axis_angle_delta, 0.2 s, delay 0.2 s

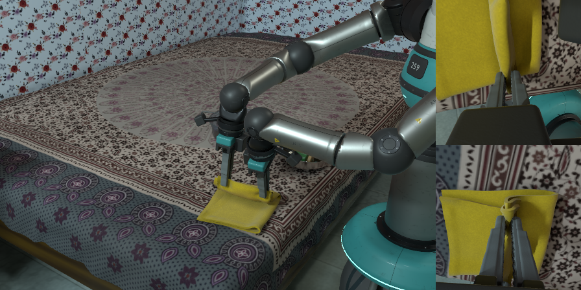R 501 -95 65, 7 -4 -100, -59 -81 -1, 8. L 418 -26 64, -17 -30 -94, -57 -75 34, 7. Camera 723 960 689, -17 -88 -44, -98 19 0

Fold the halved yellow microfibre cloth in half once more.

right position: 1.3 1.7 -1.6; rotation: 0.19 -0.97 -0.14 0.4; gripper: 0.6
left position: 1.3 1.8 -1.6; rotation: 0.00 0.13 0.99 0.1; gripper: 0.5
